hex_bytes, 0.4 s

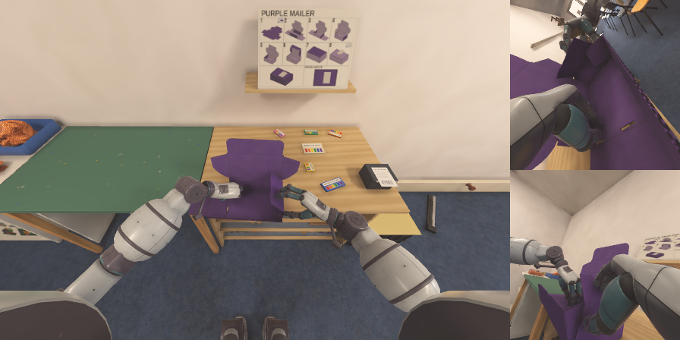R 120 645 356, -79 56 27, -38 -77 51, 66, tips 21 16 153, 30 101 154, 6 103 154. L -104 718 452, 3 89 46, -98 12 -15, 0, tips 23 -47 152, 31 -64 153, 7 -64 154. Base. Head 0 50. Camera 1543, 0 77 64, 100 0 0

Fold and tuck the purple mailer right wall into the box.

8597D483390E8AF64E61A8007EB8017FF83980180080F800800800800800800800FFF800800800800800800800800800800800800800800
